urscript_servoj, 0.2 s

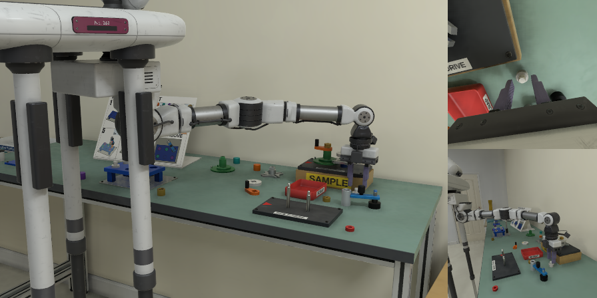R joints 12 92 95 41 85 88 115, 833 -371 44, 0 0 -100, 22 -97 0, 36. Torso joints 640. Base. Camera -621 -1086 500, 73 65 -21, 67 -75 1
servoj([0.2081, 1.6003, 1.6608, 0.7072, 1.4835, 1.5379, 2.0027])
rq_move(172)
set_torso([0.640])
set_base([0.000, 0.000, 0.0000])

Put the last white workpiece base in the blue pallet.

servoj([0.2051, 1.5811, 1.6674, 0.7138, 1.4920, 1.5163, 1.9992])
